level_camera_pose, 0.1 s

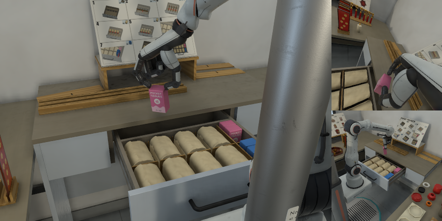R -29 336 837, 3 100 -3, -92 4 39, 27, tips 23 34 155, 23 100 157, 9 64 89, -14 60 80, -31 59 73. Base. Camera 583, -1 44 90, 100 1 0
R493584459503600497408504539027t500500500i500500500m500500500r500500500l500500500 B500500500

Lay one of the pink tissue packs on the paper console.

R480584460502600498413503549012t500506499i500494498r499500500l501499501
